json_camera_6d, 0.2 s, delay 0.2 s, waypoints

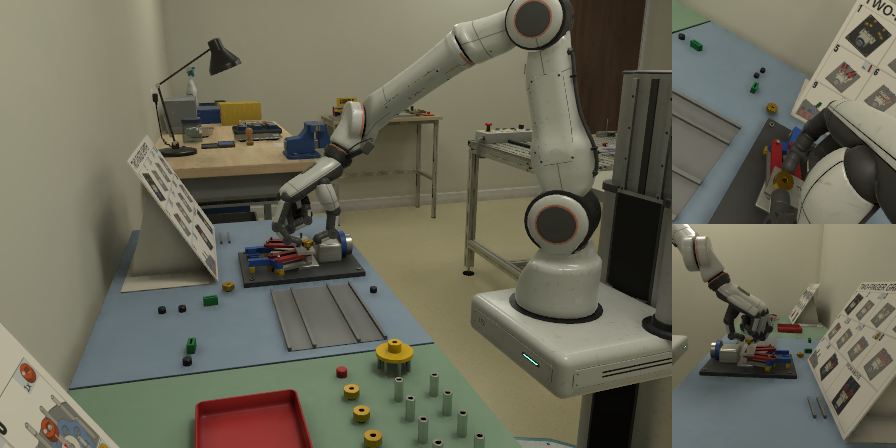R -60 48 1238, 6 99 12, -98 8 -20, 11, tips 25 44 154, 25 89 157, 9 64 89, -15 60 80, -31 60 72. Base. Camera 1264, -2 -96 -28
{"arm": {"position": [-0.060, 0.048, 1.238], "rotation": [0.212, 0.107, -0.971, -0.976, 0.080, -0.204], "gripper": 0.011, "thumb": [0.025, 0.044, 0.154], "index": [0.025, 0.089, 0.157], "middle": [0.009, 0.064, 0.089], "ring": [-0.015, 0.060, 0.080], "little": [-0.031, 0.060, 0.072]}, "base": [0.000, 0.000, 0.000]}

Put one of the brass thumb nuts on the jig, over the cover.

{"arm": {"position": [-0.060, 0.047, 1.238], "rotation": [0.212, 0.108, -0.971, -0.976, 0.078, -0.204], "gripper": 0.016, "thumb": [0.025, 0.041, 0.154], "index": [0.025, 0.091, 0.156], "middle": [0.009, 0.063, 0.094], "ring": [-0.015, 0.058, 0.083], "little": [-0.031, 0.059, 0.074]}, "base": [0.000, 0.001, 0.000]}
